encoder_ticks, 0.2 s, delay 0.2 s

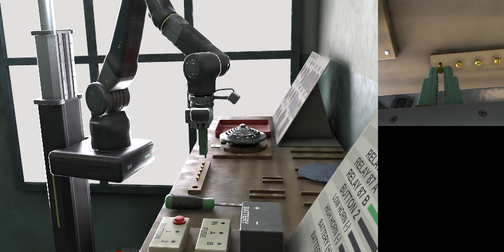R joints 19 37 88 0 55 -32, 500 -220 48, 0 0 -100, 22 -97 0, 8. Torso joints 424. Base. Camera 893 -1253 378, -38 90 -23, 93 38 -4
2262,2468,3047,2046,2677,1687,8,424,0,0,2048

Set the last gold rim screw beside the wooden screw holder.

2263,2471,3056,2046,2665,1687,0,424,0,0,2048
